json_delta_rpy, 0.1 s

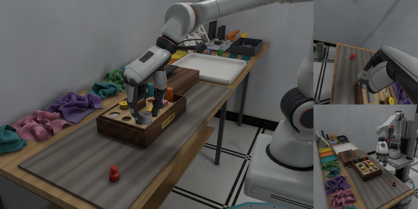R 489 262 151, -1 0 -100, 59 81 0, 18, tips 22 39 177, 22 91 178, 10 64 89, -14 60 80, -31 60 72. Camera 150 904 536, 38 -81 -44, -90 -43 1

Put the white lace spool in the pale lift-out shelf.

{"arm": {"position": {"x": 18.5, "y": -9.0, "z": 0.7}, "rotation": {"roll": -0.2, "pitch": -0.3, "yaw": -1.5}, "grip": 0.02}}
